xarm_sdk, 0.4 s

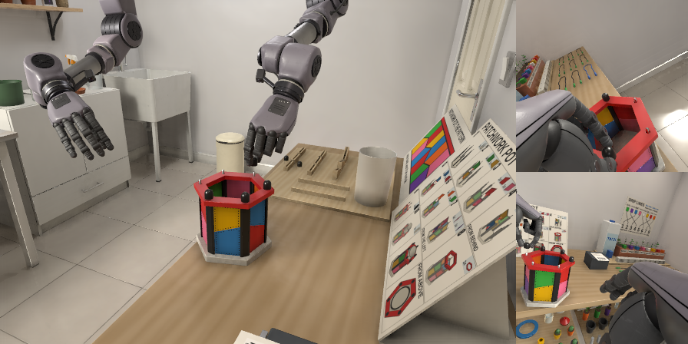R 350 12 183, -16 43 -89, 63 73 24, 96, tips 15 -12 123, 26 105 124, 5 106 125, -16 106 122, -40 102 103. L 257 336 175, 1 -21 -98, -100 0 -1, 3, tips 15 -34 124, 22 -59 125, 5 -45 64, -12 -42 57, -28 -40 52. Base. Camera 865 594 426, -85 -35 -39, -39 92 2
right.set_servo_cartesian([349.6, 12.0, 182.5, 164.8, -23.3, 145.3])
right.set_gripper_position(850)
right.move_thumb(15.1, -12.0, 123.1)
right.move_index(25.9, 105.5, 124.4)
right.move_middle(5.0, 106.2, 125.3)
right.move_ring(-16.1, 106.2, 121.7)
right.move_little(-39.7, 102.0, 103.2)
left.set_servo_cartesian([256.5, 336.4, 174.9, -179.7, -12.1, -90.0])
left.set_gripper_position(28)
left.move_thumb(15.2, -33.8, 124.0)
left.move_index(21.5, -59.2, 125.3)
left.move_middle(5.0, -44.9, 64.1)
left.move_ring(-11.6, -41.8, 57.3)
left.move_little(-27.7, -40.0, 51.8)
base.move(0.0, 0.0, 0.0)

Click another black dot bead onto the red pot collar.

right.set_servo_cartesian([349.4, 12.2, 182.5, 164.7, -23.4, 145.3])
right.move_thumb(15.0, -11.9, 123.1)
right.move_index(25.9, 105.4, 124.4)
right.move_ring(-16.1, 106.2, 121.8)
left.set_servo_cartesian([256.5, 337.1, 168.4, -179.2, -12.3, -90.2])
left.set_gripper_position(0)
left.move_thumb(16.1, -40.2, 122.7)
left.move_index(20.5, -52.6, 123.3)
left.move_ring(-11.4, -41.1, 58.0)
left.move_little(-27.5, -40.1, 51.9)
base.move(-0.1, 0.0, 0.0)
